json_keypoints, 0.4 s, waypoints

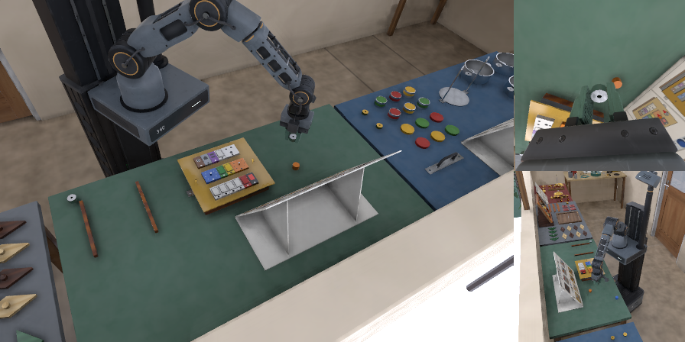R 534 218 104, 1 1 -100, 96 26 1, 25. Base. Camera 878 -543 919, -33 53 -78, 80 59 6
{"arm": {"points": [533.2, 216.9, 223.6, 512.3, 212.1, 103.5, 555.5, 223.9, 103.8]}, "base": [0.0, 0.0, 0.000]}

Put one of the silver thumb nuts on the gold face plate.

{"arm": {"points": [487.2, 117.3, 233.4, 478.2, 102.6, 113.3, 497.3, 133.2, 113.5]}}
